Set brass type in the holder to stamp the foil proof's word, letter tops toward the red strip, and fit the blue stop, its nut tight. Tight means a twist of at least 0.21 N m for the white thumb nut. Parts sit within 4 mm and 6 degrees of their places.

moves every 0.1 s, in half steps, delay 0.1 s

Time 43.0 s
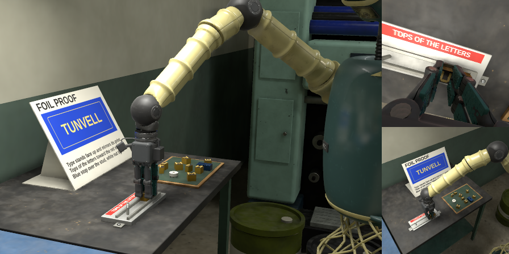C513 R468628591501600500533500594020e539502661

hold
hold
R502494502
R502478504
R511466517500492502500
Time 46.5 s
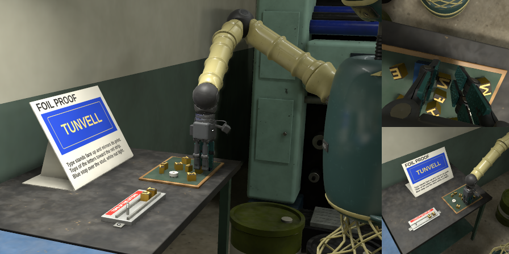C513 R511628661500600500460500408032e545512761

R500508500
R500504498500500500483
hold
hold
hold
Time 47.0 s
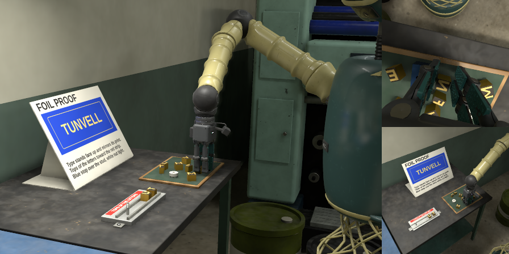C513 R511630661500600500460500408032e544513760

hold
hold
R500496500
R500480500e508498508
R498462496e512490507
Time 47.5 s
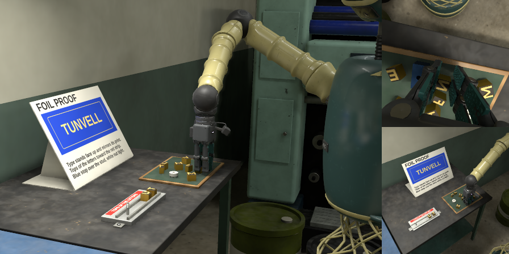C513 R511629661500600500460500408025e544512760

R487456473500504500500e501482482
R469458443500510500500e482480451
R452476418502526500500e464482420
R443490403500546500500e455484396
R441498397500560500500e456484386
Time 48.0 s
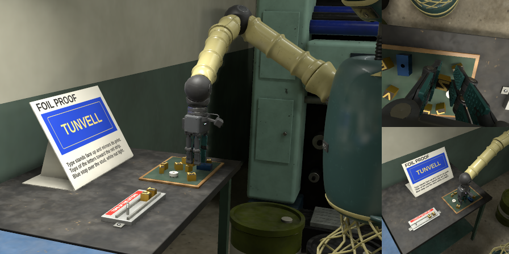C513 R503620647501600501446501416025e541508750

R439498395498568502500e462486382
R441498395498572502500e470490383
R439500395500572502500e474494381
R439500397500572502500e478498379
R439500397498572502500e484502381
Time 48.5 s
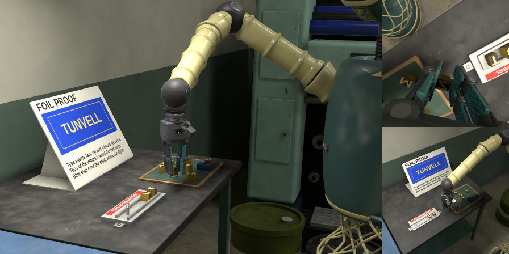C513 R484620616501600501404501473025e530506711

R439498395498572502500e488508380
R439498395500570502500e488518380
R441502401500556502500
R446506411498540502500
R459508432498524502500
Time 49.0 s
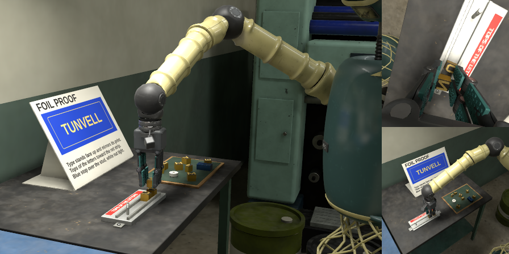C513 R470620590501600501403501526025e527510685

R474510457500510502500
R487506481
R496502496
hold
hold
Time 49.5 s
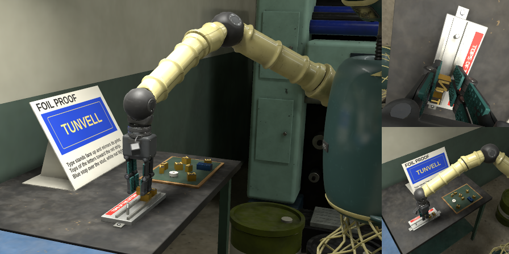C513 R465622582500600500406500533025e526516673

R500506500
R500514498
R502522498
R502522500
R500518502
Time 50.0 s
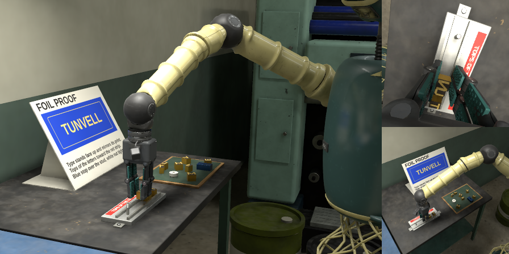C513 R465625581500600501406500533025e526517672

R500514504
R505510512e495504514
R507504518
R507498520
R507498518500500500500
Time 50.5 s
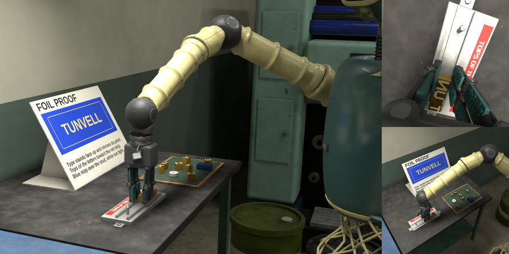C513 R466628584500600500406500533025e525518674

R505500514
R504502508
R502502504
hold
hold
R500500500
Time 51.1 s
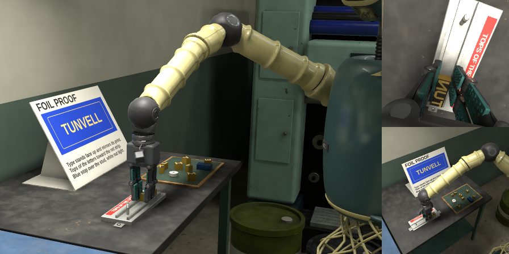C513 R467628587500600500406500533025e525516677

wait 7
R500500500500500500514
R500500500500500500508
hold
hold
R500494500
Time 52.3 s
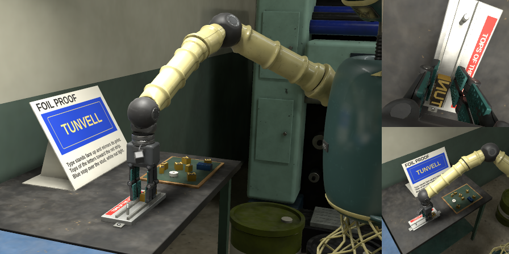C513 R467629587500600500406500533033e525517677

R502480502
R505468512
R512468539500502500500
R519474571500504500500
R525482597500508500500e518456585
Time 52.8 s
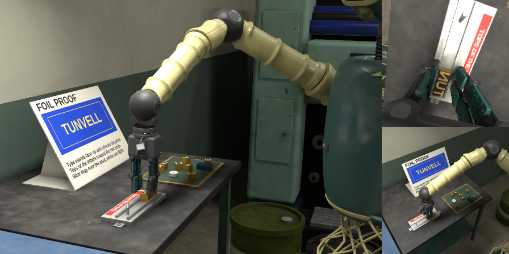C513 R468623591500600501406500534033e527512681

R529490611500512500500e521460595
R530496615500516498500
R532496615500518498500
R532496617500518498500
R532498617502518498500e534468584
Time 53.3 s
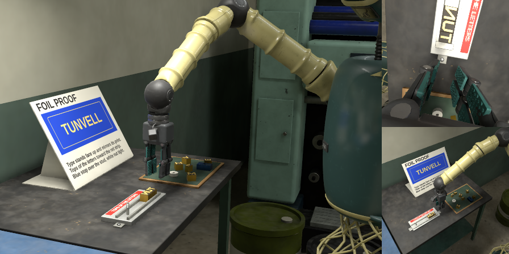C513 R476620620499600500411500545033e534499705

R530498615502520498500e536472584
R530498615502520500500e542472582
R530496615502518500500
R532496615500518498500
R530498615500518498500
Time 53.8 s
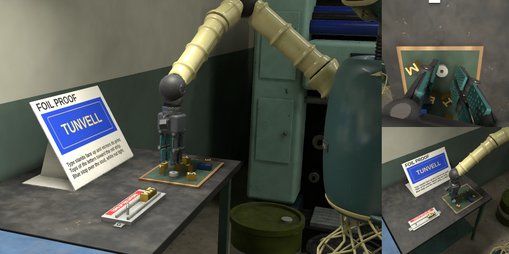C513 R485619656499600499421500562033e548490733

R530500615502516498500e550486576
R527504607502512500500e546494572
R523512593502508500500e537500560
R515520563e520504537
R510524534502502498500e503506516
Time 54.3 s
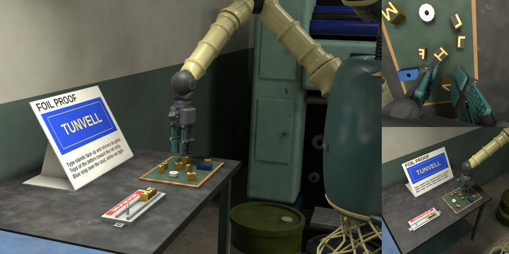C513 R492621682500600499429500570033e558488749

R503514514e498504502
Re498500498
hold
hold
hold
